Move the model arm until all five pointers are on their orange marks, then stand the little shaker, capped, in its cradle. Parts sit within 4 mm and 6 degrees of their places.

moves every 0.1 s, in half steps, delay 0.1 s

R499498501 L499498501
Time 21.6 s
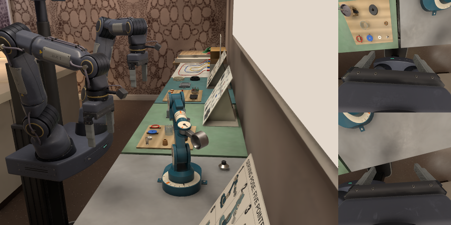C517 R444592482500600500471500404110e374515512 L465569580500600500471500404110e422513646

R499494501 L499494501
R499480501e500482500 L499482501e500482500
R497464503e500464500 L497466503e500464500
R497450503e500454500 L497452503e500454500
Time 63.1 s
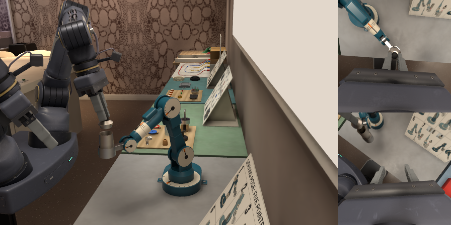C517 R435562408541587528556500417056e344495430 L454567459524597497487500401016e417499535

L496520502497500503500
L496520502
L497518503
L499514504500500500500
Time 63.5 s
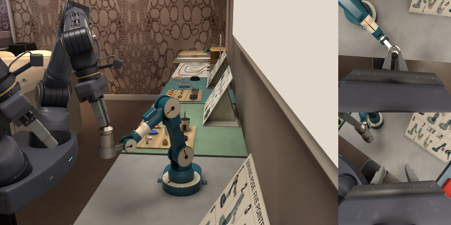C517 R435562408541587528556500417056e344495430 L453572459523597495487498401016e418499536

L497510503
L497506503
hold
hold
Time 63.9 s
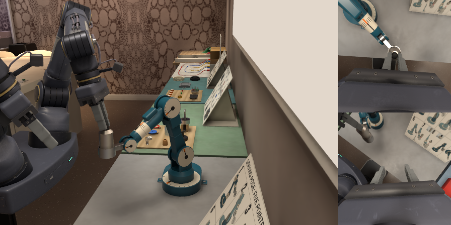C517 R435562408541587528556500417056e344495430 L453574459523597496487499401016e418499535

hold
hold
hold
L499500501500500500520
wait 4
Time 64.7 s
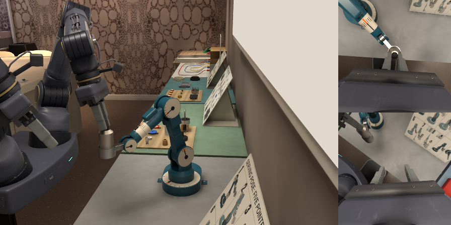C517 R435562408541587528556500417056e344495430 L453574459523597496487499401023e418499535

hold
L499492504
L499484504
L496466504500500500540
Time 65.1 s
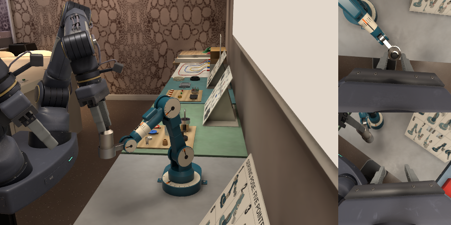C517 R435562408541587528556500417056e344495430 L453574459523597496487499401036e418499535

L493450507500500500540
L486442519499500499540
L471444539499500499540
L457452558500500500540
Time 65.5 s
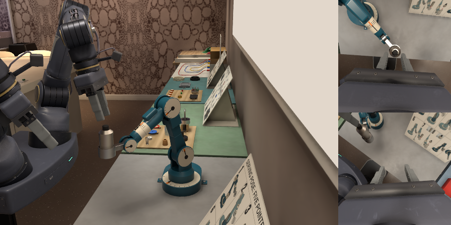C517 R435562408541587528556500417056e344495430 L452565461523597496487498401039e416498538

L446460570501500501527
L448468571
L453472565500500500500
L462476552
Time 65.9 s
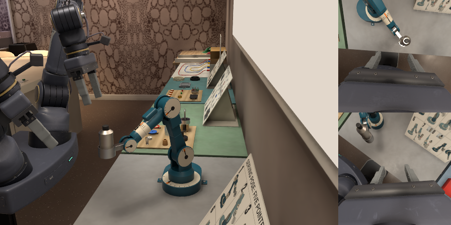C517 R435562408541587528556500417056e344495430 L442556473523597495487498401080e408493551

L474482536
L486492519
hold
hold
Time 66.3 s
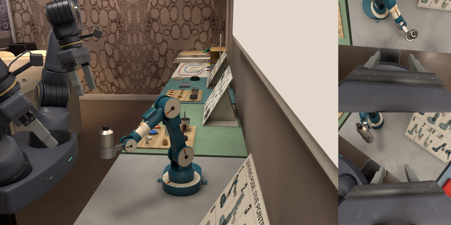C517 R435562408541587528556500417056e344495430 L437553481523597495487498401080e403491559

L499498501
hold
hold
hold
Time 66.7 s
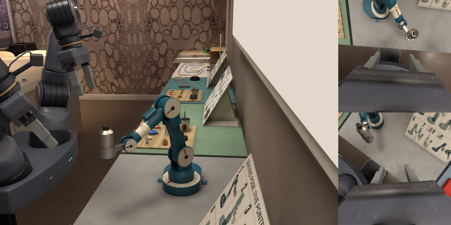C517 R435562408541587528556500417056e344495430 L437553481523597496487498401080e403491559

hold
hold
hold
hold
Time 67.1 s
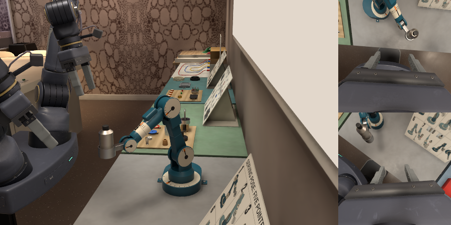C517 R435562408541587528556500417056e344495430 L437553481523597496487498401080e403491559

done
